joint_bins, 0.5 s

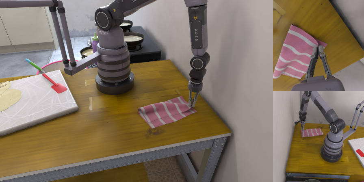R joints 0 58 109 1 13 -105, 413 4 39, 0 0 -100, 96 26 0, 2. Camera 557 -656 549, -44 69 -57, 84 54 -1

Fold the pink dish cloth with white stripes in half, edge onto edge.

128 129 127 128 128 125 0
